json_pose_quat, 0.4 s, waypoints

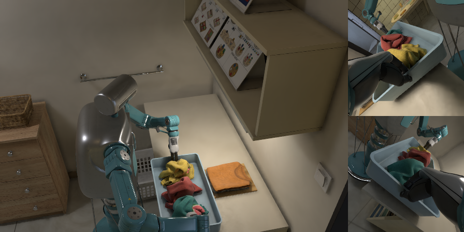R 364 -445 75, 0 1 -100, 1 100 1, 0, tips 16 43 124, 21 54 125, 7 54 125. L 367 33 74, 0 0 -100, 1 100 0, 0, tips 15 -41 124, 21 -52 125, 3 -52 126. Base. Camera 167 -1284 1378, 13 79 -60, 98 -18 -3
{"right": {"position": [0.364, -0.445, 0.075], "rotation": [0.000, 0.003, 1.000, 0.004], "gripper": 0.000, "thumb": [0.016, 0.043, 0.124], "index": [0.021, 0.054, 0.125], "middle": [0.007, 0.054, 0.125]}, "left": {"position": [0.367, 0.033, 0.074], "rotation": [0.000, -0.004, -1.000, 0.001], "gripper": 0.000, "thumb": [0.015, -0.041, 0.124], "index": [0.021, -0.052, 0.125], "middle": [0.003, -0.052, 0.126]}, "base": [0.000, 0.000, 0.000]}

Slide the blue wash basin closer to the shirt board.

{"right": {"position": [0.361, -0.496, 0.074], "rotation": [0.000, 0.003, 1.000, 0.001], "thumb": [0.020, 0.078, 0.102], "index": [0.019, 0.029, 0.111], "middle": [0.005, 0.041, 0.118]}, "left": {"position": [0.366, -0.018, 0.072], "rotation": [-0.001, -0.004, -1.000, 0.002], "thumb": [0.020, -0.078, 0.103], "index": [0.019, -0.027, 0.112], "middle": [0.005, -0.039, 0.118]}}
